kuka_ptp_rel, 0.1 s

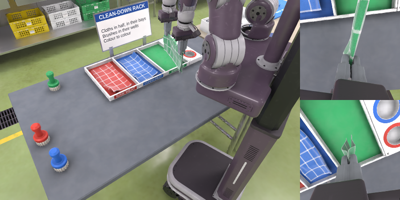R joints -3 33 20 91 0 35 37, 481 -168 176, 0 1 -100, -57 -82 0, 2. L joints -43 22 28 102 0 27 8, 324 -57 177, 0 0 -100, -57 -82 0, 7. Torso joints 780. Base. Camera -107 786 758, 42 -58 -70, -80 -60 1

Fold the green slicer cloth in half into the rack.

R: GRIP(3.7)
L: GRIP(5.2)
